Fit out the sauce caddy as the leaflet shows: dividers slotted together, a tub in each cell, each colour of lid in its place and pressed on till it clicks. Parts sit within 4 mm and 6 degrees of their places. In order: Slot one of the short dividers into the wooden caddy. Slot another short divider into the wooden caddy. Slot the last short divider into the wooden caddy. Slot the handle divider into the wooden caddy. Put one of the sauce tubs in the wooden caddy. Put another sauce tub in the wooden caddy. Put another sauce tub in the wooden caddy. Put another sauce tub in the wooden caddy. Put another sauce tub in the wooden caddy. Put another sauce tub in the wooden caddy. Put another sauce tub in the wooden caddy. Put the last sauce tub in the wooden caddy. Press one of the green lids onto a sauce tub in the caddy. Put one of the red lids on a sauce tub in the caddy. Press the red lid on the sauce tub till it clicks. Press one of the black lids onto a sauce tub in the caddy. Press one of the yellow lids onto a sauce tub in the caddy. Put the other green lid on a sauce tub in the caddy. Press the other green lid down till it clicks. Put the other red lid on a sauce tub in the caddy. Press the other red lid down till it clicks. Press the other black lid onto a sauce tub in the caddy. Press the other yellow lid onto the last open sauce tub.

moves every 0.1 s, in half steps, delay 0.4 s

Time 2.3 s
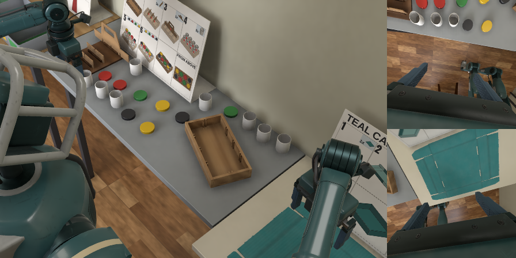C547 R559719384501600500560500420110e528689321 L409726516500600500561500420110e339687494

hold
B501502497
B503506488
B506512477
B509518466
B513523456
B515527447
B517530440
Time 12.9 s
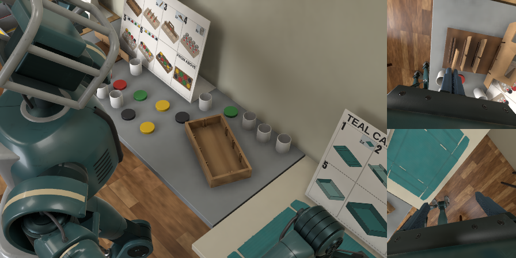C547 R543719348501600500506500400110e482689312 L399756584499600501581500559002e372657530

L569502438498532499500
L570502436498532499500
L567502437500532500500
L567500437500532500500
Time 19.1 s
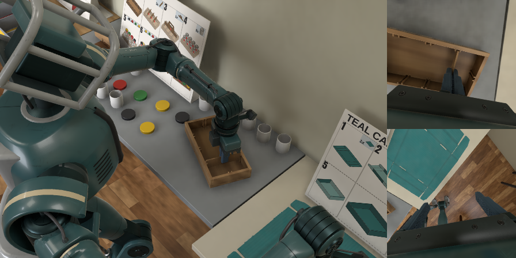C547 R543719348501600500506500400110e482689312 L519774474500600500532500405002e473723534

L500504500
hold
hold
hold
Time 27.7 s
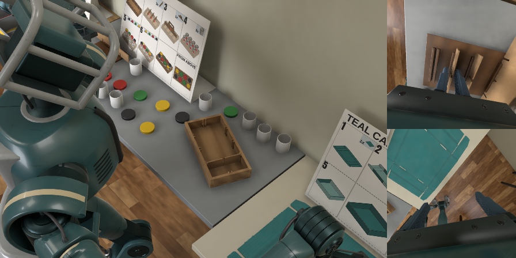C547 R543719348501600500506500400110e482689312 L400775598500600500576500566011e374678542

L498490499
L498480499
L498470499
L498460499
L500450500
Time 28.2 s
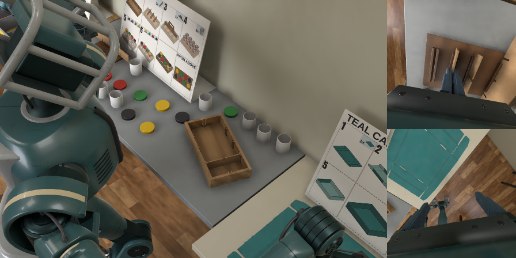C547 R543719348501600500506500400110e482689312 L400775598500600500576500566002e374678542

L503442495
L520442482498506499500
L538448465498514499500
L554470449500524500500
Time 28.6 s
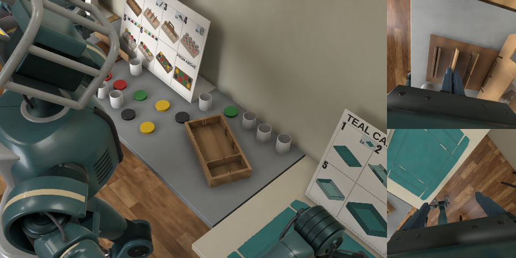C547 R543719348501600500506500400110e482689312 L399769598499600500576500566002e373675540

L565488440500532500500
L571498434500536500500e500490493
L568500435498534499500
L566500434498534499500
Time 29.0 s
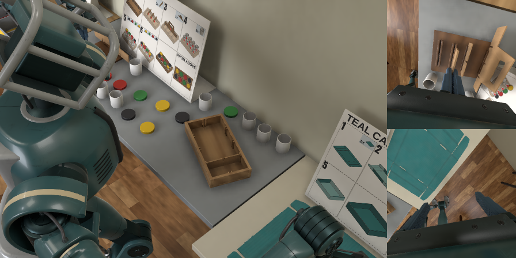C547 R543719348501600500506500400110e482689312 L404757594500600500579500562002e371668536

L568500432498536499500
L569500433500534500500
L571500434500534500500
L570500436498536499500
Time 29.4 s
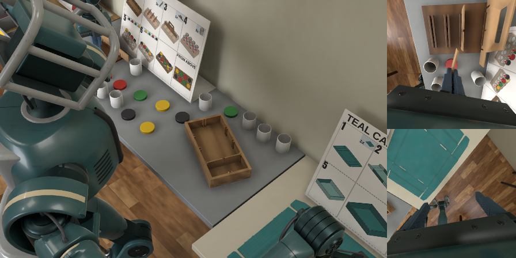C547 R543719348501600500506500400110e482689312 L418755580499600500592500540002e371664534

L568498435498536499500
L569498433500534500500
L569500433500534500500e538520537
L568502435498536499500
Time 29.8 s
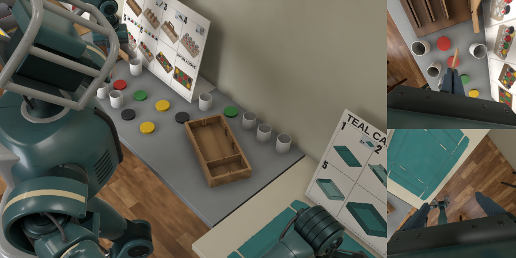C547 R543719348501600500506500400110e482689312 L431755567499600500598500518002e375663536

L569502433498536499500
L569502433500534500500
L568500435500534500500
L568500435498534499500
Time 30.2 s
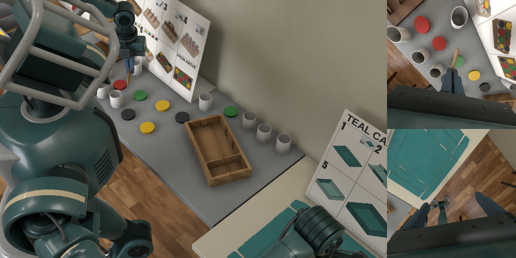C547 R543719348501600500506500400110e482689312 L448755551499600500599501488002e382665543

L568500435498536499500
L568500435500536500500
L568498435500534500500
L569500433500534500500
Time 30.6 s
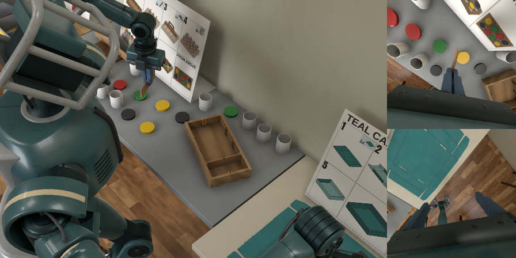C547 R543719348501600500506500400110e482689312 L463755537500600500593501462002e395672553

L569500433500534500500
L568500435500534500500
L567500437500536500500e601568479
L568502435499536497500
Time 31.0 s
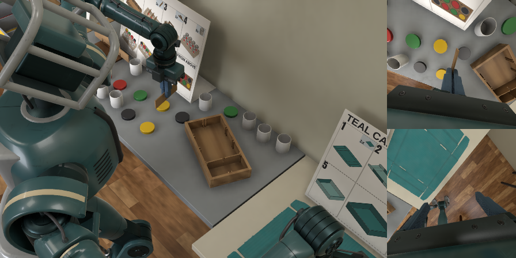C547 R543719348501600500506500400110e482689312 L478755523500600500579500439002e414688560

L567502437499534497500
L564502437500532500500
L558502443500530500500
L551510450500524500500
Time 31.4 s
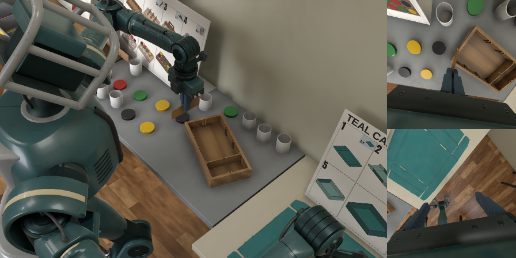C547 R543719348501600500506500400110e482689312 L491755510499600500563500423002e437706559

L542520459501516498500
L530528470499508497500
L520530482
L510528492
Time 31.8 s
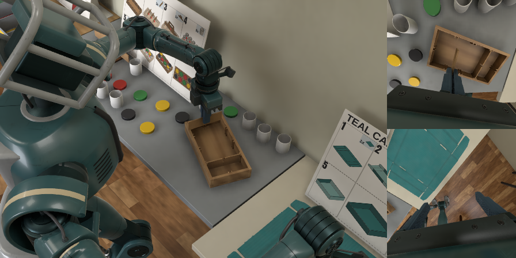C547 R543719348501600500506500400110e482689312 L507755495499600500539500408002e457716549

L502522497
L500512500
L500504500
hold
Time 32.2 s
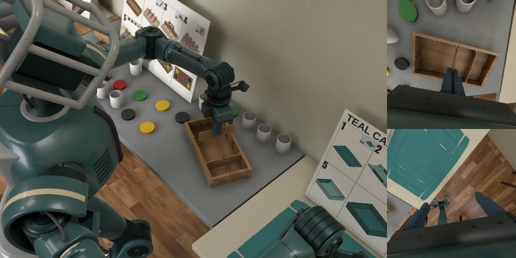C547 R543719347501600500506500400110e482689312 L514760489500600500532500405002e464720543

hold
hold
L500502500
L498504499
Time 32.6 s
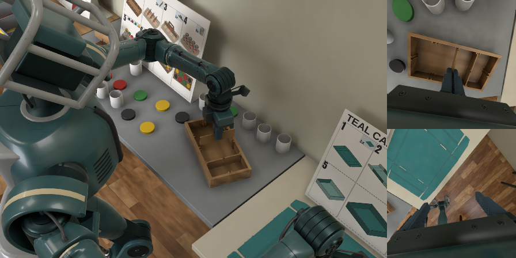C547 R543719348501600500506500400110e482689312 L514764488500600500532500405002e464721543

L499508497
L499510497502502501500
L499512497
L500512500
L500512500
L500510500
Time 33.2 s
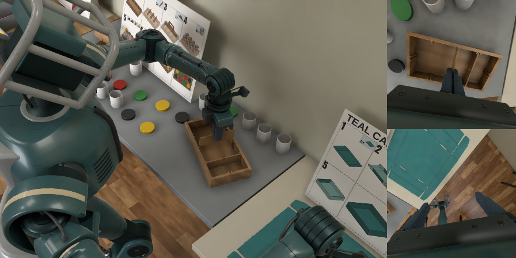C547 R543719348501600500506500400110e482689312 L514764488500600500532500405002e464722543

L500510500
L500512500
L500512500
L500510500
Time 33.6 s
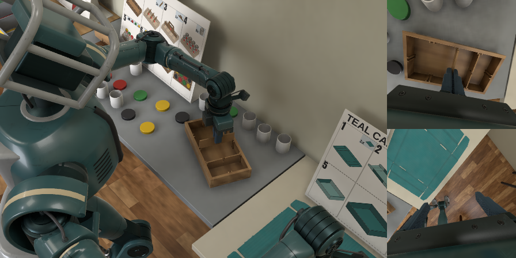C547 R543719348501600500506500400110e482689312 L514767487500600501531501405002e464723542

L498510499
L500510500
L500510500
L500512500
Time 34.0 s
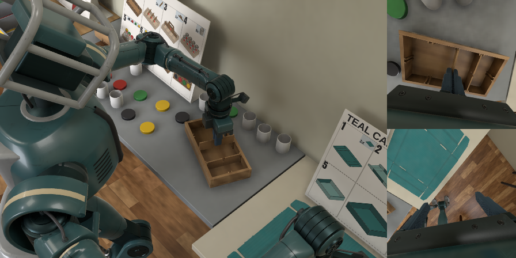C547 R543719348501600500506500400110e482689312 L514770487500600501531501405002e463723542

L500512500
L500510500
L500510500
L500512500
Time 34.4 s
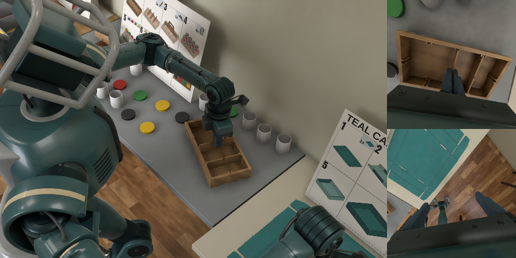C547 R543719348501600500506500400110e482689312 L514772487500600501531501405002e463724542

L500512500
L500510500
L500506500
L500506500499500502500
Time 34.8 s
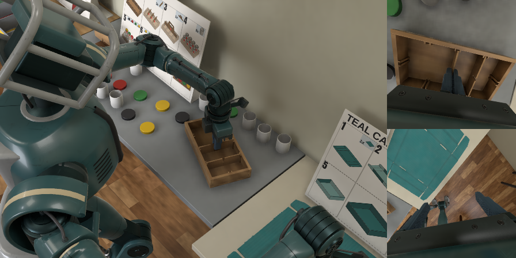C547 R543719348501600500506500400110e482689312 L514774487500600501531501405002e463725542

hold
L500500500500500500500
hold
hold
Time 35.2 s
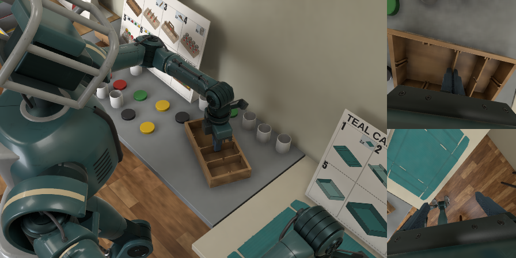C547 R543719348501600500506500400110e482689312 L514776487500600500531500405002e462726542

hold
hold
hold
L500500500500500500517
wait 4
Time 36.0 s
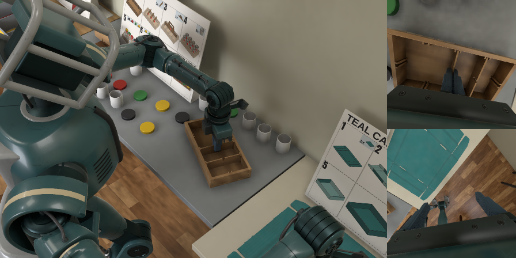C547 R543719348501600500506500400110e482689312 L514776487500600501531500405002e462726542

hold
L500496500
L500488500
L502476501
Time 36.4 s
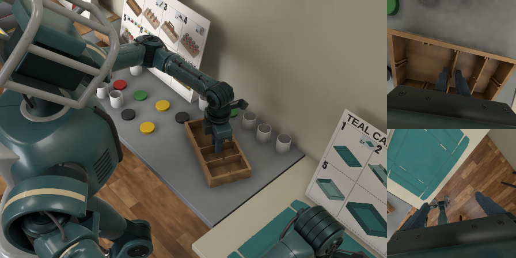C547 R543719348501600500506500400110e482689312 L514776487500600501531500405019e462726542

L500466500
L496456502
L494448506
L482452519500494500500
L465462537500482500500
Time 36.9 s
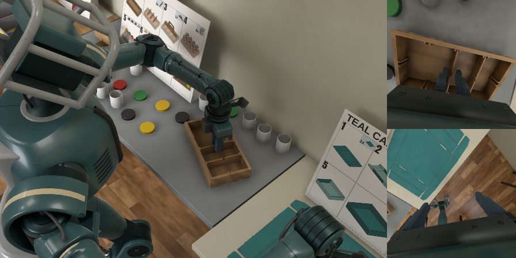C547 R543719348501600500506500400110e482689312 L514773487500600501531500405019e463725542

L451478554500472500500
L444492561500466500500
L439498565499466502500
L438500567499464502500
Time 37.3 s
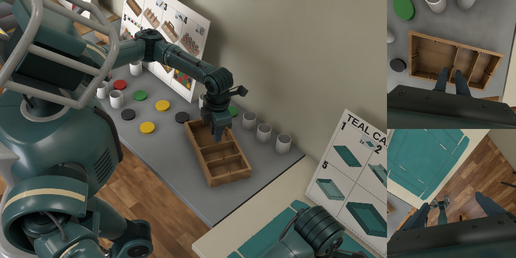C547 R543719348501600500506500400110e482689312 L513764488500600500532500405019e462721544

L438500567500464500500
L438500567502466501500
L437498568501466503500
L435498567499464502500
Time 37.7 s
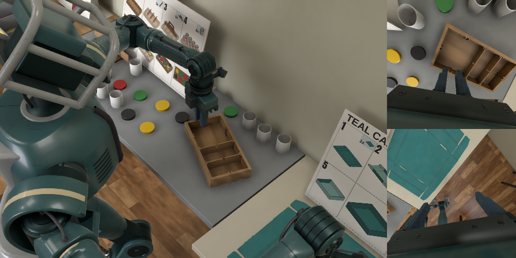C547 R543719348501600500506500400110e482689312 L501760502501600500554500416019e447714554

L434500569500464500500
L437500568500464500500
L437500568500464500500e422418479
L438500567500464500500
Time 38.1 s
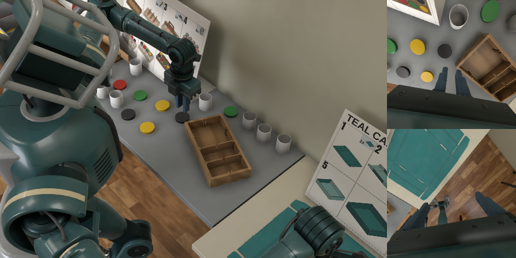C547 R543719348501600500506500400110e482689312 L487760517500600501574501433019e426700561

L438500567500464500500
L436500566500466500500
L438500567500466500500
L439500570500466500500
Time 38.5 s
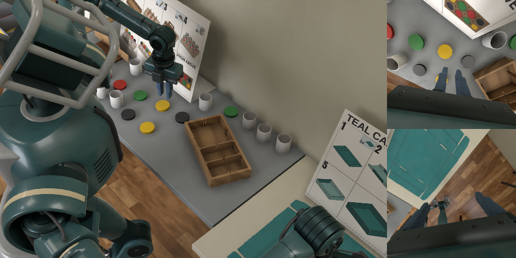C547 R543719348501600500506500400110e482688312 L473760531500600500590500456019e408679558

L437500568500464500500
L438500567500464500500
L437500568501464503500e466488475
L438500567501466503500
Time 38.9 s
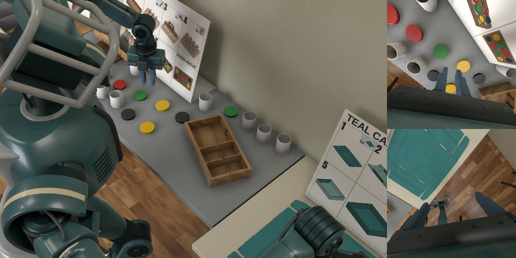C547 R543719348501600500506500400110e482688312 L461760544500600500597500478019e395666551

L438500567500466500500
L437500568500464500500
L438500567500464500500
L438500567502464501500
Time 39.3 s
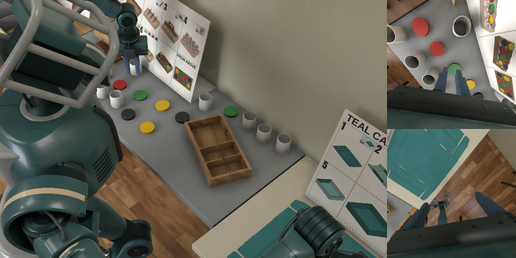C547 R543719347501600500506500400110e482689312 L446760561500600500600500509019e387661545

L436500566502464501500
L438500567500466500500
L442502565500468500500
L447508561500470500500
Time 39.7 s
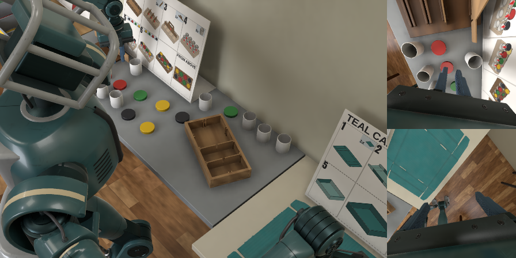C547 R543719348501600500506500400110e482689312 L432760575500600500594500534019e382661541

L456514557500478500500
L463518552502490501500
L472522541
L480524533
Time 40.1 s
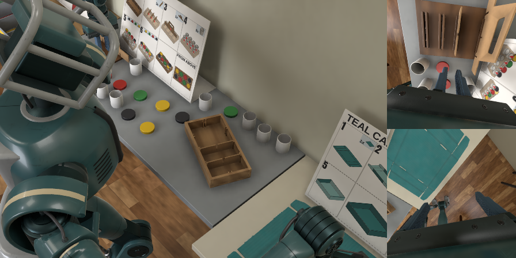C547 R543719348501600500506500400110e482689312 L420760588500600500583500555019e380663541

L488522525
L492518519
L494512513
hold
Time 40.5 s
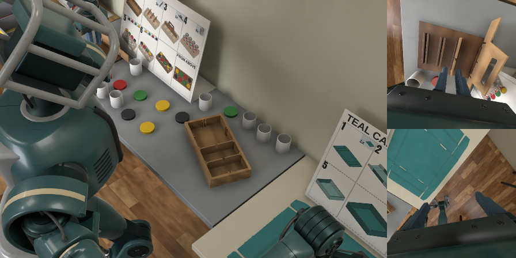C547 R543719348501600500506500400110e482689312 L410764601500600500576500565019e381669545

hold
hold
L500506500
L501514503
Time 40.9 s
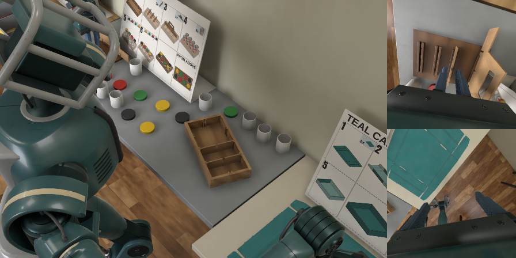C547 R543719348501600500506500400110e482689312 L408768605500600500576500565019e383673547

L502520504
L502522501
L500522500
L500518500
hold
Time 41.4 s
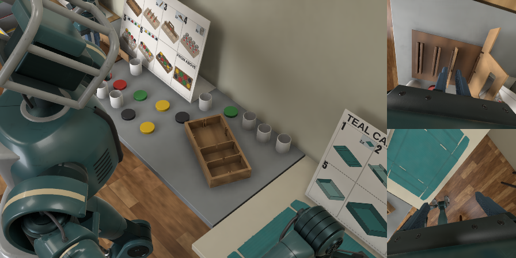C547 R543719348501600500506500400110e482689312 L408770606500600500576500565019e383674548

L500504500
L500500500500498500481
hold
hold
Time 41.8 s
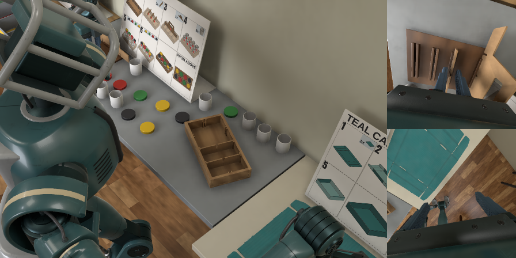C547 R543719348501600500506500400110e482689312 L408774606500600500576500565019e384676549

hold
hold
hold
L500494500
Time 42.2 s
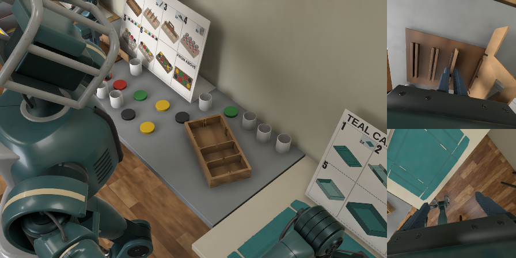C547 R543719348501600500506500400110e482689312 L408774606500600500575500566010e384677549

L500484500
L499474497
L499468497
L498460499
L498452499
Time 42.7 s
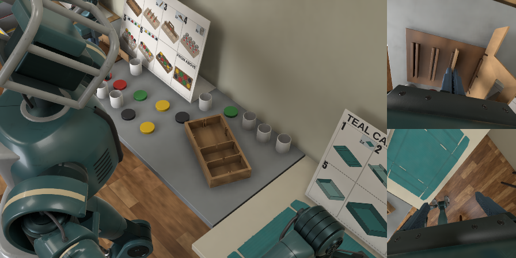C547 R543719348501600500506500400110e482689312 L408774606500600500575500566002e384676549

L500444493
L504442483
L515452464
L527466446
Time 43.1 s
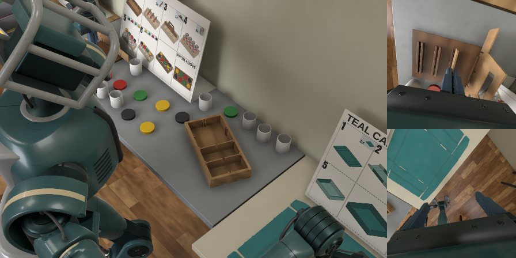C547 R543719348501600500506500400110e482689312 L408767606500600500575500566002e383673547

L533480433
L536492428498502499500
L538500426498514499500
L541502429500526500500
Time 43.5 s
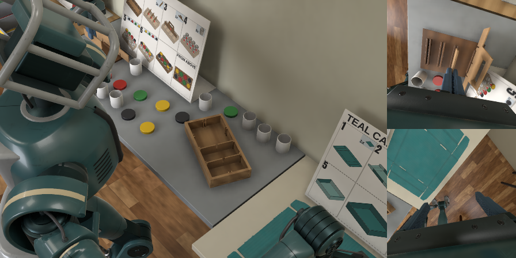C547 R543719348501600500506500400110e482689312 L410755601500600500575500566002e380665542

L546500432500532500500
L549500434497536501500
L551500438498538499500e503498502
L556500442500536500500
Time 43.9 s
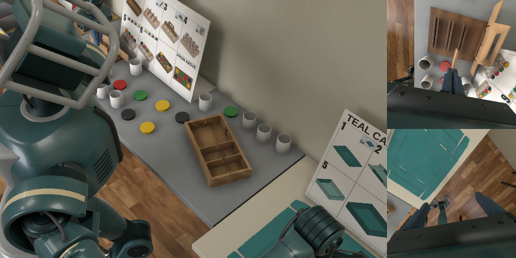C547 R543719348501600500506500400110e482689312 L418753586500600500578500563002e378658536

L560502444500536500500
L561504445498538499500
L562502443498538499500
L561500445500536500500
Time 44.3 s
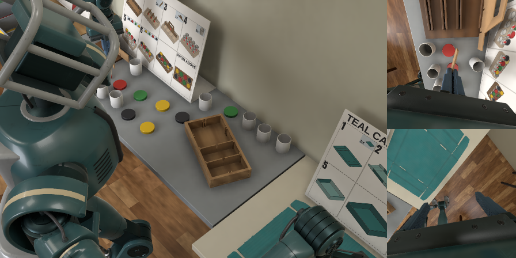C547 R543719348501600500506500400110e482688312 L427753573499600500590500543002e379655535

L562500448500536500500
L562502448498536499500
L563502446498538499500
L563502446500536500500
